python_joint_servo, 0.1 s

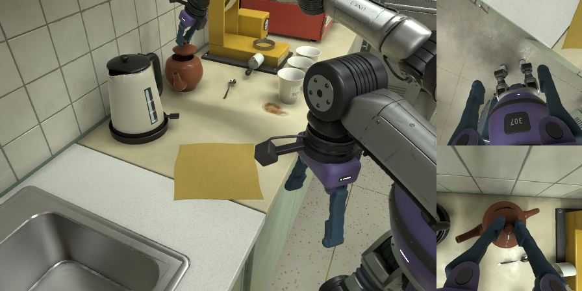R joints -47 113 16 38 116 -55 -160, 444 -872 180, 26 -42 -87, -84 -53 0, 18. L joints 99 4 -80 84 -82 101 -99, 443 -40 224, 0 0 -100, 0 -100 0, 100. Torso joints 226. Camera 687 244 623, -25 -74 -62, -95 31 0
right.servo_j([-0.823, 1.969, 0.280, 0.671, 2.021, -0.956, -2.793])
right.gripper.move(0.018)
left.servo_j([1.724, 0.078, -1.396, 1.470, -1.436, 1.771, -1.721])
left.gripper.move(0.100)
torso.move(0.226)

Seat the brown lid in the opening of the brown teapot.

right.servo_j([-0.946, 1.994, 0.313, 0.592, 2.122, -0.924, -2.841])
right.gripper.move(0.000)
left.servo_j([1.724, 0.079, -1.395, 1.473, -1.435, 1.771, -1.720])
